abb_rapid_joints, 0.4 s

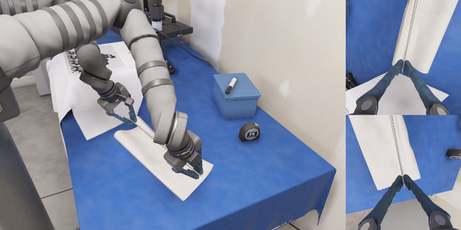R joints 96 -13 130 122 110 79 -56, 433 -441 60, 42 0 -91, 91 -2 42, 1. L joints 86 -2 -116 103 -151 89 -1, 443 -102 62, 42 -2 -91, -91 3 -42, 1. Camera 7 -785 664, 56 59 -59, 73 -69 1
T_ROB_R: MoveAbsJ [96.2,-12.9,129.7,122.1,109.7,78.7,-56.0], vmax, fine, tool0;
T_ROB_R: g_MoveTo 1.4;
T_ROB_L: MoveAbsJ [86.1,-2.1,-115.8,103.0,-151.3,88.8,-1.1], vmax, fine, tool0;
T_ROB_L: g_MoveTo 1.4;

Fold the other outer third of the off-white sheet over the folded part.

T_ROB_R: MoveAbsJ [93.2,-11.5,131.1,122.1,113.1,80.0,-59.7], vmax, fine, tool0;
T_ROB_R: g_MoveTo 0.0;
T_ROB_L: MoveAbsJ [83.9,-3.0,-118.2,103.2,-154.0,88.9,1.4], vmax, fine, tool0;
T_ROB_L: g_MoveTo 0.0;
